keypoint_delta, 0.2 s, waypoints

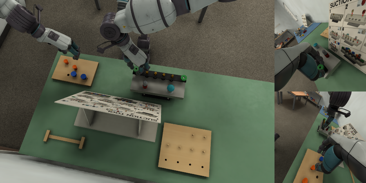R -363 815 521, 0 100 0, 94 0 -35, 40, tips 22 28 153, 34 89 154, 9 88 155. L -31 837 440, 0 100 1, -88 0 48, 19, tips 22 -35 153, 35 -72 155, 9 -76 154. Base. Camera 1772, -3 93 36, 100 3 0

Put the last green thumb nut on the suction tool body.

R500500500504500498496500501t500500500i499500500m500500500 L500501500512500493487500507t501485496i498508497m500506498 B500500500
